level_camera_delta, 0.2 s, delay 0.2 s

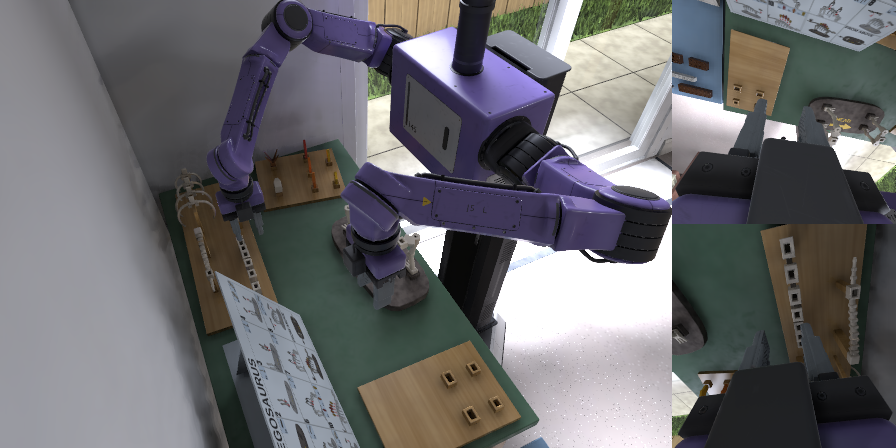R -238 859 774, 1 100 0, -94 1 -35, 40. L 34 672 471, 0 100 0, -46 0 89, 40. Base. Camera 1822, -3 74 68, 100 4 0

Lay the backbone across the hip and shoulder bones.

R480545502500499500501 L500500500 B500500500
